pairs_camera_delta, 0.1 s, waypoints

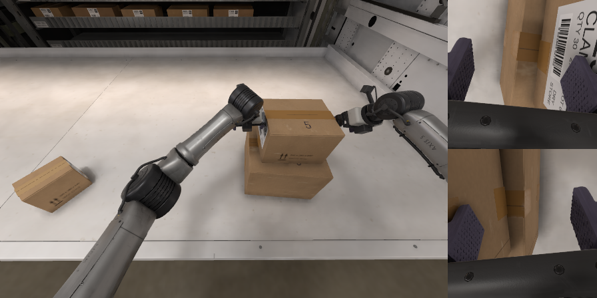R 441 -87 600, -17 18 97, 99 5 16, 91. L 91 -95 606, 18 19 97, 98 -2 -18, 91. Base. Head 0 50. Camera 722, 0 -64 -77

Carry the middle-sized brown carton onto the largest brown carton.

R: position x=-13 y=-1 z=+3 rotation rx=+0.2 ry=-2.3 rz=+0.0 grip=+3 | L: position x=+11 y=+3 z=+2 rotation rx=+0.3 ry=+1.5 rz=-0.9 grip=+3 | base forward=+0 left=-1 turn_left=+0.0 | head pan=+0.2 tilt=+0.0
